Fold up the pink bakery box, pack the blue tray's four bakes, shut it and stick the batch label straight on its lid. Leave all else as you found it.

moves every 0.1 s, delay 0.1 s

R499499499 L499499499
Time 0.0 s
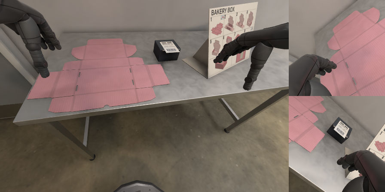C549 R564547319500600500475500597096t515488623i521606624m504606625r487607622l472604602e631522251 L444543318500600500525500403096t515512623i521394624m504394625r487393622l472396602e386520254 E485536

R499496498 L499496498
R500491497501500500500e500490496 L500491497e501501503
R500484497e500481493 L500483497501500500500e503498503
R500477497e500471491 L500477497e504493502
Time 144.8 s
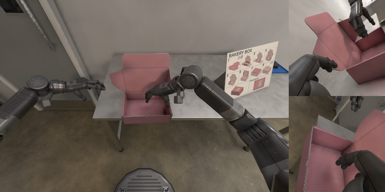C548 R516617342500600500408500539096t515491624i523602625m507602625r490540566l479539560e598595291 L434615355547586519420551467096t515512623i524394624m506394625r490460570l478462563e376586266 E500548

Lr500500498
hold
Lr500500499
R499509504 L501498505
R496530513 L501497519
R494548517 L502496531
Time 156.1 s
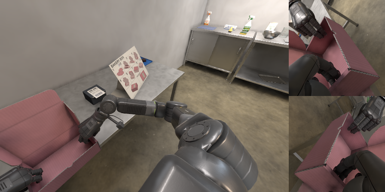C539 R435635330470594517437495422021t515529624i524564626m506565625r490540566l479539560e538600344 L396635281477594525437505423021t515471625i524435625m506435625r490460566l479461560e389589175 E450540

Rt500505500i500494500m500495500 Lt500494500i500504500m500505500
R501499500m500495500 Lm500505500
Rt500504500i500494500m500495500 Lt500495500i500504500m500505500
Rt500504500i500494500m500495500 Lt500495500i500504500m500505500
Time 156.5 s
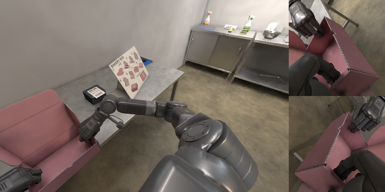C539 R435635330470594517437495422010t515534624i524558626m506559625r490540566l479539560e538600344 L396635281477594525437505423011t515466625i524440625m506440625r490460566l479461560e389589175 E450540

Rt500504500i500494500m500495500 Lt500499500i500504500m500505500
Rt500499500i500499499m500495500 Li500505500m500501499
Rt500506498i499496498m500497498 Lt500501499i500503500m500500499
Rt501516494i498491496m499494496r500500497l500500498 Lt501488496i499503498m499506497r500500499l500500499
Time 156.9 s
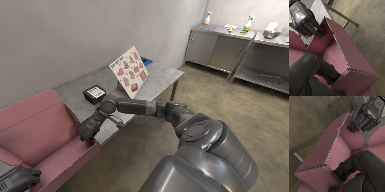C539 R435635330470594517437494422007t515534625i524556626m507556626r490540566l479539560e538600344 L396634281477594525437505423008t515466625i524443626m507442625r490460566l479461560e389589175 E450540

Rt503525490i497487495m499490494 Lt502478493i498507497m499510496r500500497l500500497
Rt503525490i497487495m499489494r500500497l501500497 Lt503472489i498511495m499513494
Rr500500497 Lr500500497l501500497
Rl501500497 Lt503475489r500500497l501499498
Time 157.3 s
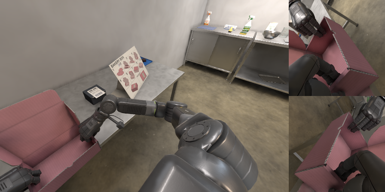C539 R435635330471594517437495422004t515536624i523555625m506556625r490540563l479539557e538600344 L396635281477594525437505423004t515462624i524443625m506443625r490460563l479461557e389589175 E450540

Rr500500497 Ll501499498
Rr500500497l500500498 Lr500500497l500500498
Rl500500498 Lm499513494l500500498
Rr500501497l500500498 Lr500499497l500500498
hold
R500498499l500501498 Lr500499498l500499498
hold
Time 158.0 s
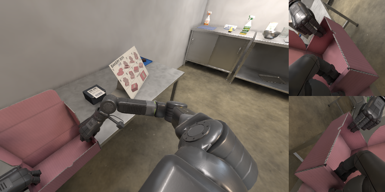C539 R435635330471594517437495422004t515536624i523555625m506556625r490540558l479539553e538600344 L396635281477594525437505423004t515462624i524443625m507443625r490459558l479460553e389589175 E450540

Rr500501499l500501499 Li497512495r499499498
hold
hold
R501493499r499502499l500501499 L501493500r500498499l500499499
R502487497 L502487499
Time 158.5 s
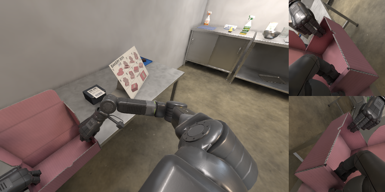C539 R435634330471594517437495422004t515536624i523555625m506556625r490542556l478541551e538600344 L396634281477594525437505423004t515462624i524443625m507443625r490458556l478459551e389589175 E450540

R506484493 L506483495501501500500
R511486488500501500500 L510486489
R516487483 L514487484
R518488481500501500500 L516489483500501500500
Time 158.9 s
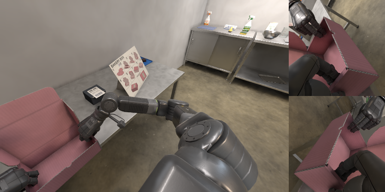C539 R438629327471594517437495423004t515536624i523555625m506556625r490543556l478542550e539599344 L398629279477594526436505423004t515462624i524443625m507443625r490457556l478458551e389587173 E450540

R513492486 L512492488
hold
hold
hold
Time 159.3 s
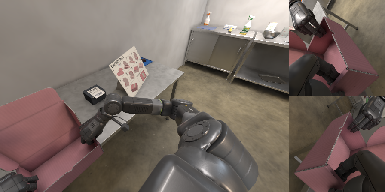C539 R442627323471594518436495423004t515536624i523555625m506556625r490543556l478542550e543598345 L402627275477594526436505424004t515462624i524443625m507443626r490457556l478458551e389586169 E450540

hold
B500499500
B499497501
B498493501
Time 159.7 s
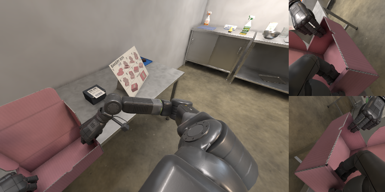C539 R442627323471594518436495423004t515536624i523555625m506556625r490543556l478542550e544598345 L402627275477594526435506424004t515462624i524443625m507443626r490457556l478458551e389586169 E450540

B498488501
B497484502
B496480503
B495476503
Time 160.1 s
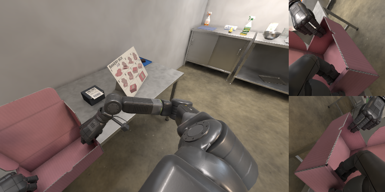C539 R442627323471594518436495423004t515536624i523555625m506556625r490543556l478542550e543598344 L402627275477594526436506424004t515462624i524443625m507443625r490457556l478458551e389586169 E450540

B494472503
B493469504
B493465505
B492461506
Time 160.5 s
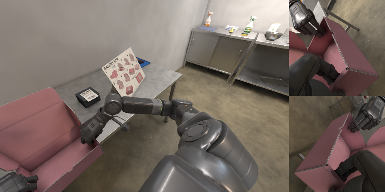C539 R442627323471594518436495423004t515536624i523555625m506556625r490543556l478542550e544598345 L402627275477594526435506424004t515462624i524443625m507443626r490457556l478458551e389586169 E450540

B491458506
B490454506
B490451506
B490448507
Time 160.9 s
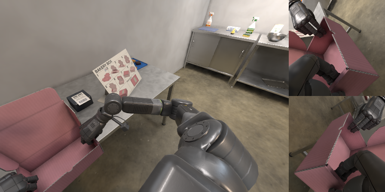C539 R442627323471594518436495423004t515536624i523555625m506556625r490543556l478542550e542598343 L402627275477594526435506424004t515462624i524443625m507443626r490457556l478458551e387586168 E450540

B489445508
B488441508
B487439508
B487437508
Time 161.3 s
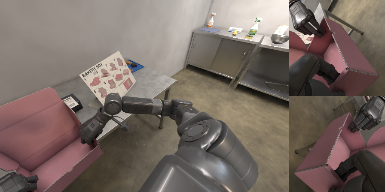C539 R442627323471594518436495423004t515536624i523555625m506556625r490543556l478542550e543598345 L402627275477594526435506424004t515462624i524443625m507443626r490457556l478458551e389586169 E450540

B487435509
B487433509
B486431509
B485428509
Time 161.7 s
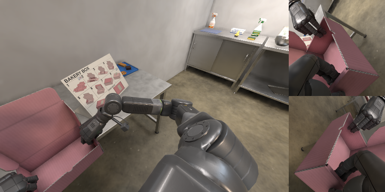C539 R442627323471594518436495423004t515536624i523555625m506556625r490543556l478542550e544598345 L402627275477594526435506424004t515462624i524443625m507443626r490457556l478458551e390586169 E450540

B485427510
B485426510
B485425510
B485425510
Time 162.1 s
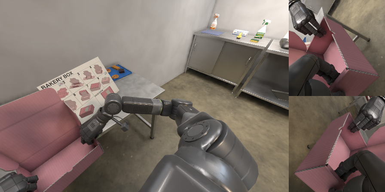C539 R441627323471594518436495423004t515536624i523555625m506556625r490543556l478542550e543598345 L402627275477594526435505424004t515462624i524443625m507443626r490457556l478458551e389586169 E450540

B484423510
B484422511
B484424510
B485423510
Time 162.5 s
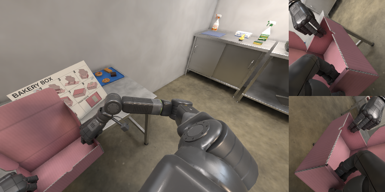C539 R441627323471594518436495423004t515536624i523555625m506556625r490543556l478542550e543598345 L402627275477594526435505424004t515462624i524443625m507443625r490457556l478458551e389586169 E450540

Lt502476490 B484423510
B485423511
B484424511
B485424510
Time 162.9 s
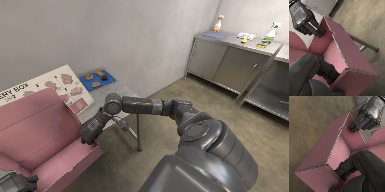C539 R442627323471594518436495423004t515536624i523555625m506556625r490543556l478542550e543598345 L402627275477594526435505424004t515462624i524444625m507443625r490457556l478458551e389586169 E450540

B485427509
B486428509
B486429510
B486431510
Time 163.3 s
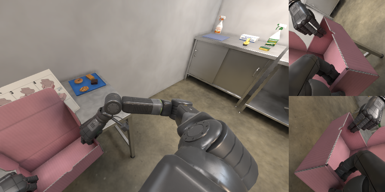C539 R441627323471594518436495423004t515536624i523555625m506556625r490543556l478542550e543598345 L402627275477594526436505424004t515462624i524444625m507443625r490457556l478458551e389586169 E450540

B486433509
B486436508
B487437508
B488441508
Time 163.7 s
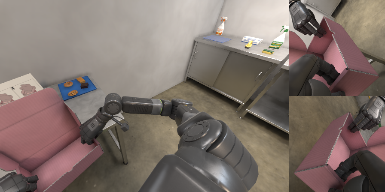C539 R441627323471594518436495423004t515536624i523555625m506556625r490543556l478542550e541598343 L402627275477594526435505424004t515462624i524444625m507443625r490457556l478458551e386586167 E450540

B488442508
B489446507
B490448507
B490452506
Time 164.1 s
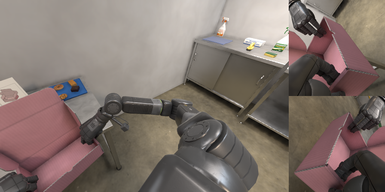C539 R441627323471594518436494423004t515536624i523555625m506556625r490543556l478542550e543598345 L402627275477594526435505424004t515462624i524444625m507443625r490457556l478458551e389586169 E450540

B490455506
B491459506
B493462505
B493466505
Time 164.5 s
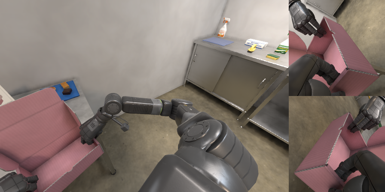C539 R441627323471594518436495423004t515536624i523555625m506556625r490543556l478542550e543598345 L402627275477594526435505424004t515462624i524444625m507443625r490457556l478458551e389586169 E450540

B494470504
B494474504
B495477503
B496481502
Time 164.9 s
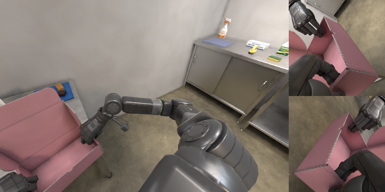C539 R441627323471594518436495423004t515536624i523555625m506556625r490543556l478542550e543598345 L402627275477594526435505424004t515462624i524444625m507443625r490457556l478458551e389586169 E450540

B497485502
B498489501
B499494501
B500497501
